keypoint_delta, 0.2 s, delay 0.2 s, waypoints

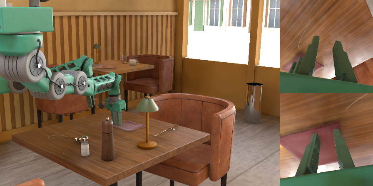R -118 589 1848, 8 99 9, -73 0 69, 28. L -263 512 1934, 11 99 12, 17 -14 98, 28. Base. Camera 1351, 0 22 98, 100 0 0

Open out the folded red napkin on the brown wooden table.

R498504498502499503502499502 L499500500500501499500501499 B501500500
